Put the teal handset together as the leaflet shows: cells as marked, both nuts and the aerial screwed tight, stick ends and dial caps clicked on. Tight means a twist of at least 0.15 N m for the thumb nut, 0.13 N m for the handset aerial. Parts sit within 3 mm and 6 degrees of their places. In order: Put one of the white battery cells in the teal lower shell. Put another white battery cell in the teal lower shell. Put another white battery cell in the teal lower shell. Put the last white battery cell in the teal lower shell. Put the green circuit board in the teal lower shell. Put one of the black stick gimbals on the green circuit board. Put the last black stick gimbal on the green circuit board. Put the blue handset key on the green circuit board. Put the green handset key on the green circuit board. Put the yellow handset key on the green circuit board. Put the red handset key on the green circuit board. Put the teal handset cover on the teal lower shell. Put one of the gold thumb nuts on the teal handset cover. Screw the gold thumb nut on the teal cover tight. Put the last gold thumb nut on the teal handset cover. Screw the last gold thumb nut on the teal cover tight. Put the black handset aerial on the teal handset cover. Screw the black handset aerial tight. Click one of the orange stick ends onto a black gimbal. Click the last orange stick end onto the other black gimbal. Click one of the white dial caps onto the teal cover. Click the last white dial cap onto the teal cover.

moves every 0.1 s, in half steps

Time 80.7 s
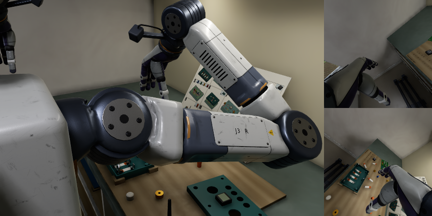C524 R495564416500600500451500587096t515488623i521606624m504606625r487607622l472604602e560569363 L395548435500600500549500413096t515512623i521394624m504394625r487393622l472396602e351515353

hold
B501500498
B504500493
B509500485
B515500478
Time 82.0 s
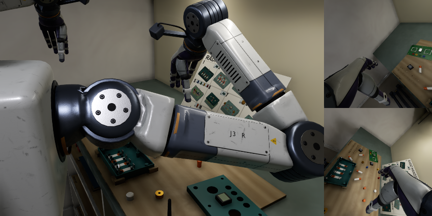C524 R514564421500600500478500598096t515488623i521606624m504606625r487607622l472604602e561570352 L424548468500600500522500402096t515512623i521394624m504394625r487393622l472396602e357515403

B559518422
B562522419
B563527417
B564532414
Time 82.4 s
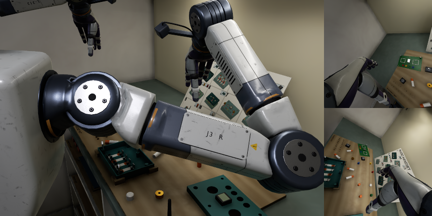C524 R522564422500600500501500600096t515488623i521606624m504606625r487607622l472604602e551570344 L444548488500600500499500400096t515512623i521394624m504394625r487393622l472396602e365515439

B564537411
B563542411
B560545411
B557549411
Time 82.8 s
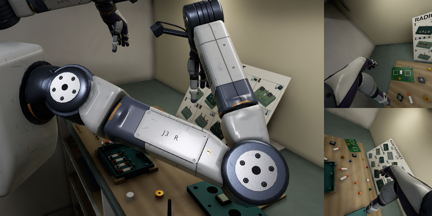C524 R523564420500600500526500596096t515488623i521606624m504606625r487607622l472604602e532570336 L465548503500600500474500404096t515512623i521394624m504394625r487393622l472396602e376515476

B552552412
B548554413
B543553416
B537553419
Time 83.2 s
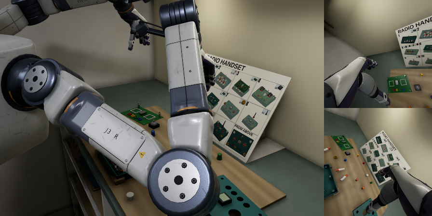C524 R517563413500600500549500587096t515488623i521606624m504606625r487607622l472604602e505570330 L481548509500600500451500413096t515512623i521394624m504394625r487393622l472396602e388515504

B532553422
B527551426
B522548431
B517544435
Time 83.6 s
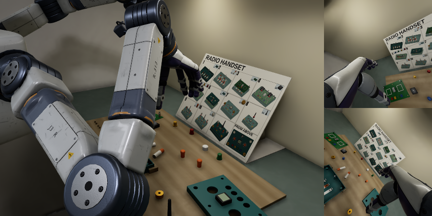C524 R506564406500600500567500574096t515488623i521606624m504606625r487607622l472604602e476570327 L491548507500600500433500426096t515512623i521394624m504394625r487393622l472396602e399515522

B513539442
B510535447
B508530454
B506525461
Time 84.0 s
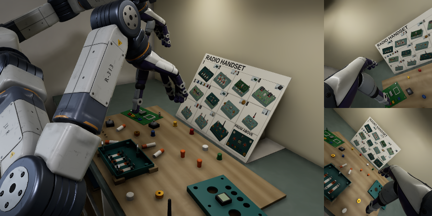C524 R496564400500600500576500565096t515488623i521606624m504606625r487607622l472604602e454570326 L495548501500600500424500435096t515512623i521394624m504394625r487393622l472396602e407515530

B504521468
B502515476
B501510484
B500505491
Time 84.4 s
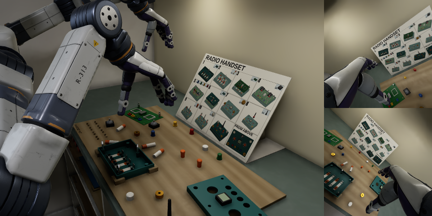C524 R489563395500600500582500557096t515488623i521606624m504606625r487607622l472604602e442570325 L497548497500600500418500443096t515512623i521394624m504394625r487393622l472396602e411515533

hold
hold
hold
hold
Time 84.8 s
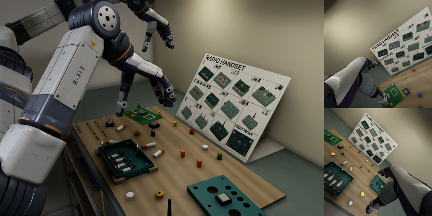C524 R488564395500600500582500557096t515488623i521606624m504606625r487607622l472604602e441569325 L498548496500600500418500443096t515512623i521394624m504394625r487393622l472396602e412515533

hold
hold
hold
hold
R500502500e491496498 L500502500e501494504
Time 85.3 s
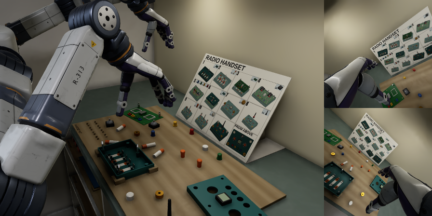C524 R488564395500600500582500557096t515488623i521606624m504606625r487607622l472604602e441569325 L497548496500600500418500443096t515512623i521394624m504394625r487393622l472396602e412515533

Re487494497 Le502490506
Re483490499 Le502486506
Re483490499 Le502488506
Re481488497 Le502486506
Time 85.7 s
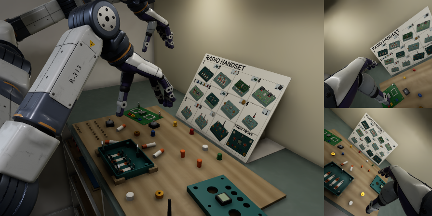C524 R488564395500600500582500557096t515488623i521606624m504606625r487607622l472604602e439568325 L497548496500600500418500443096t515512623i521394624m504394625r487393622l472396602e412513534

Re479486498 Le502482508
Re475484499 Le502480508
Re472482497 Le504478507
R500502500e470480498 Le504478507
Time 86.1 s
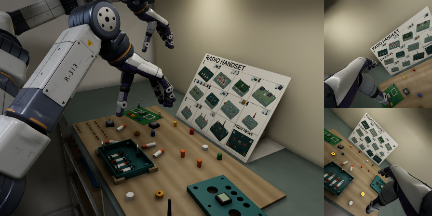C524 R488564395500600500582500557096t515488623i521606624m504606625r487607622l472604602e435565324 L497548496500600500418500443096t515512623i521394624m504394625r487393622l472396602e412509535

Re468478499 Le504476507
Re468474499 Le504474507
Re468474499 Le504476507
Re469474500 Le504476507
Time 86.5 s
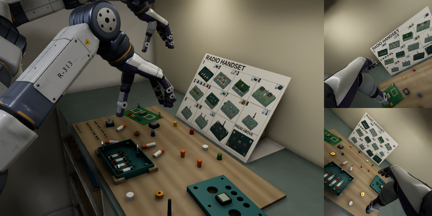C524 R488564395500600500582500557096t515488623i521606624m504606625r487607622l472604602e429560324 L497549496500600500418500443096t515512623i521394624m504394625r487393622l472396602e413504537

Re469472500 Le504476507
Re469470500 Le504476505
Re469468500 Le504476505
Re469468500 Le503476503
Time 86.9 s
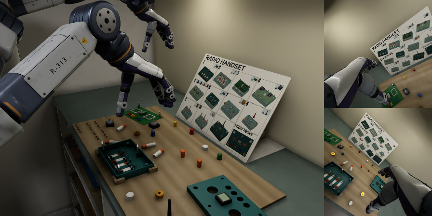C524 R488564395500600500582500557096t515488623i521606624m504606625r487607622l472604602e423554324 L497548496500600500418500443096t515512623i521394624m504394625r487393622l472396602e414500538

Re471468502 Le503476503
Re471466502 Le505476503
Re471464502 Le505476503
Re471462502 Le504474501
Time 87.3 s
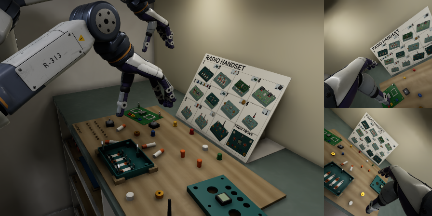C524 R488564395500600500582500557096t515488623i521606624m504606625r487607622l472604602e418548324 L497548496500600500418500443096t515512623i521394624m504394625r487393622l472396602e415495538

Re474462503 Le504476501
Re476464503 Le504476501
Re482470503 Le502480501
Re486476502 Le502484499
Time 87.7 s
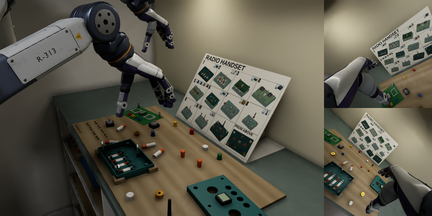C524 R488564395500600500582500557096t515488623i521606624m504606625r487607622l472604602e414541325 L497549496500600500418500443096t515512623i521394624m504394625r487393622l472396602e415491538

R500498500e488480501 L500498500e502488499
Re490482503 Le502490499
hold
Re496490501 Le502492499
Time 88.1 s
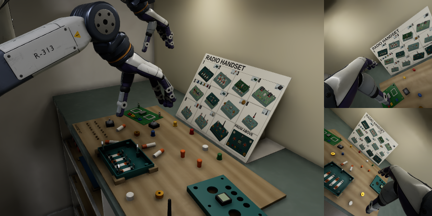C524 R488564395500600500582500557096t515488623i521606624m504606625r487607622l472604602e412537325 L497549496500600500418500443096t515512623i521394624m504394625r487393622l472396602e416489538

hold
hold
hold
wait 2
Ri499500500m500496500
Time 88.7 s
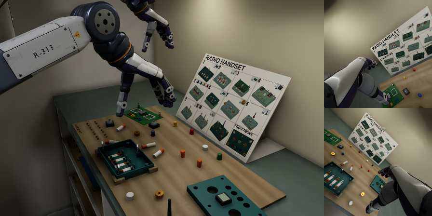C524 R488564395500600500582500557096t515488623i521606624m504606625r487607622l472604602e412537325 L497548496500600500418500443096t515512623i521394624m504394625r487393622l472396602e416488538

Ri497500500m500476497r500484501l500495502
Ri496500500m501450480r500456492l502471507
Ri495500500m502445456r502438465l506442491
Rm502466457r503453448l507442463
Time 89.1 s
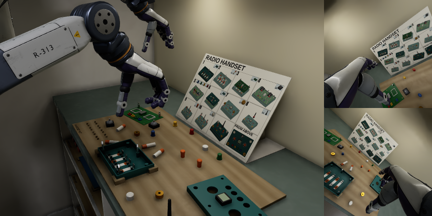C524 R488564395500600500582500557074t515488623i516605624m505548593r489549600l476557603e412537325 L497548496500600500418500443096t515512623i521394624m504394625r487393622l472396602e416488538

Rm501488474r502479458l505468455
Rl501493470
Rm500499495l500501487
Rr500500498
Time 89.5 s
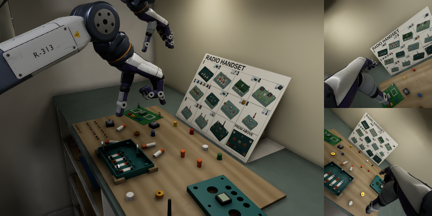C524 R488564395500600500582500557072t515488623i515605624m506544577r490539570l479539563e412537325 L497548496500600500418500443096t515512623i521394624m504394625r487393622l472396602e416488538

Rr500500498l500501497
Rl500500499e499516511
Rr500500498e496540524
Rr500501499e495558535
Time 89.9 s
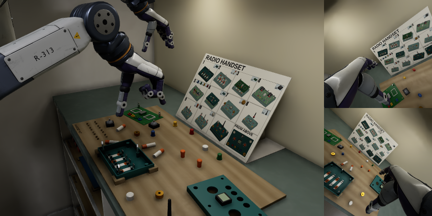C524 R488564395500600500582500557072t515488623i515605624m506543574r490539567l478539560e411540327 L497548496500600500418500443096t515512623i521394624m504394625r487393622l472396602e416488538

Rr500501499e497562540
Rt500501501i500498501e500560544
R500500506500494500500t500512502i500483502e505544534
R501500512500486500500t500512501e513518515
